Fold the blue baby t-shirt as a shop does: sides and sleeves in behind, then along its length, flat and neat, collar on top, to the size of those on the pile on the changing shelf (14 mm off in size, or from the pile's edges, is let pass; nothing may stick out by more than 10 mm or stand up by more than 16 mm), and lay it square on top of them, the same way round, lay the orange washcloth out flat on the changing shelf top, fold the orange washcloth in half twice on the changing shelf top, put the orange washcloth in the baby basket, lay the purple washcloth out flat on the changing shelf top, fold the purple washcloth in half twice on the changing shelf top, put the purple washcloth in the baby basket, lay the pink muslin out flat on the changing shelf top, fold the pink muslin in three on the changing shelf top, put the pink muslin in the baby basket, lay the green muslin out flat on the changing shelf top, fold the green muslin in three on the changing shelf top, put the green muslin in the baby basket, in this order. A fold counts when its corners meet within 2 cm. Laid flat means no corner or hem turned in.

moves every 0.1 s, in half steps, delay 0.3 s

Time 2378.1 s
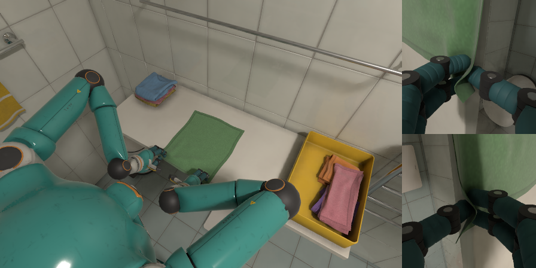C552 R500700349539568562536427558000t500496643i512506644m488507645e544628301 L456700375539568562464573442000t500506643i512493645m488494645e406623399

hold
hold
Lt500490495m500509496
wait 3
Le509492498
Le530466489
Le548446480
L502500499e557438472
Le559438465
Le562438459
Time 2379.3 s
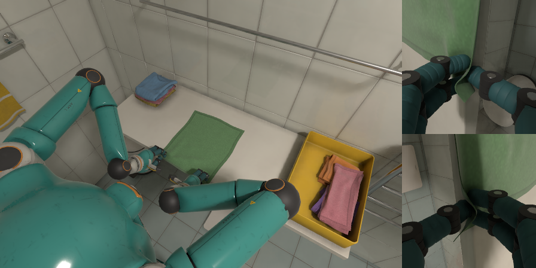C552 R500700349539568562536427558000t500496643i512506644m488507645e544628301 L456700375539568562464573442000t500506643i512493645m488494645e411617396

Le561442454
Le561448449
Le559448440
Le560452434
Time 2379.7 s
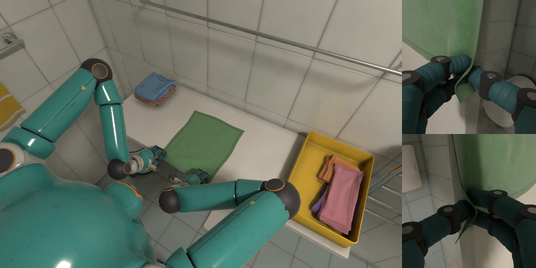C552 R500700349539568562536427558000t500496643i512506644m488507645e544628301 L456700375539568562464573442000t500506643i512493645m488494645e424604388

R500494500500498503500 L500494500496502501500e544448437
R500478497494494512500 L500478497486506501500e512422447
R502454499491492517500 L500458500478508502500e489392438
R500454500487494516500 L500456500479506506500e470400450
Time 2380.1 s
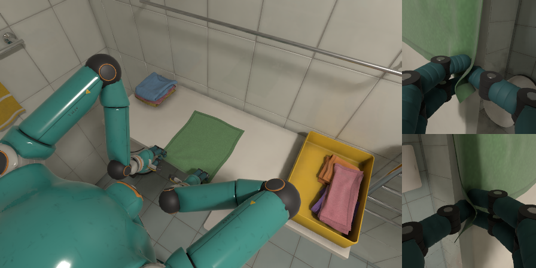C552 R500700349538569562536427558000t500496643i512506644m488507645e544628301 L456700375539568562464573442000t500506643i512493645m488494645e436593375

R501456502486496511500 L501456502485502510500e453418476
R502462506486498508500 L501460504486500508500e441438496
R503462508486500508500e499468486 L502460506486500508500e435444498
R503460508486500508500m500492497e503452485 L503460508486502508500e435448496
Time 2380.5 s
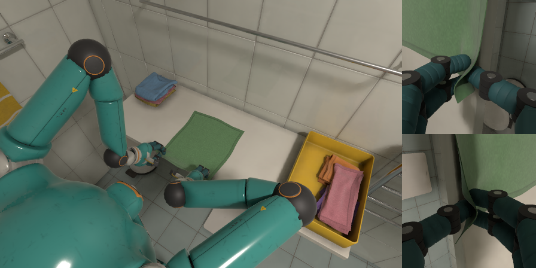C552 R500692349529575559540434564000t500496643i512506644m488507645e548618294 L456693375540575552460565436000t500506643i512494645m488494645e433577366

R504466502486500508500 L502466503486502508500e441458496
R505450506488500507500 L505452506488500507500e434454491
R504454505486500508500 L502454506486500508500e435462493
R502454506486500508500 L502454506486500508500e438470493
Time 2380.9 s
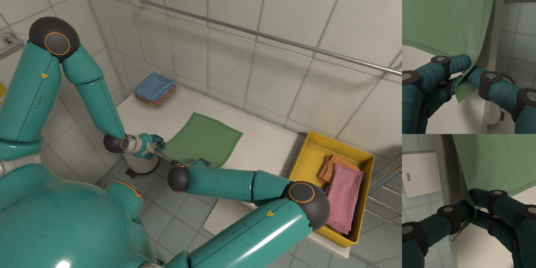C552 R501684350523584550544445571000t500496643i512506644m488507645e549605290 L456684376535584542455554429000t500506643i512494645m488494645e417562365

R502452506486500508500 L504452505486500508500e443472489
R502452503486500508500 L502454503486500508500e450476489
R504450505486500508500t500509496 L504452505486500508500e449484494
R504452505486500508500 L504452505486500508500e444498514
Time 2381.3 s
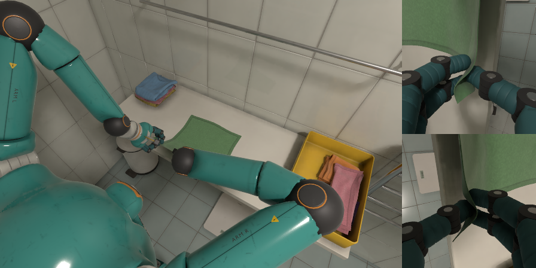C552 R501674351518589541548455576000t500496643i512506644m488507645e548597285 L457674377530589534452545424000t500506643i512494645m488494645e403555363

R502458506486500508500t500509495 L501458504486500508500e441516535
R502454506488500507500 L501458504487500510500e442524543
R502460503488500507500 L501462504489500509500e453528540
R502458503489500506500t500509495 L501458504491500507500e459524532
